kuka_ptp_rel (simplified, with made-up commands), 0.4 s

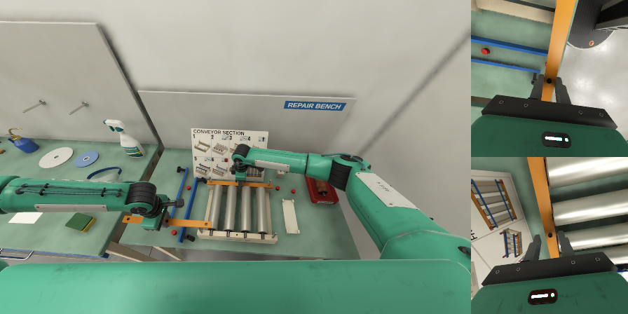R joints 62 18 -91 83 -116 77 -18, 572 -28 970, 0 1 -100, -100 7 0, 37. L joints 82 63 -121 136 57 -67 -13, 345 270 1046, 1 0 -100, -100 7 -1, 24. Torso joints 886. Base. Camera 134 2 1674, 65 -1 -76, -1 -100 0

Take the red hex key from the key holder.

R: PTP_REL {A1 2.14, A2 6.09, A3 1.49, A4 2.18, A5 2.72, A6 0.70, A7 -4.66}
L: PTP_REL {A1 -3.71, A2 -17.10, A3 3.09, A4 -1.17, A5 -0.99, A6 -4.24, A7 15.48}
L: GRIP(0.5)
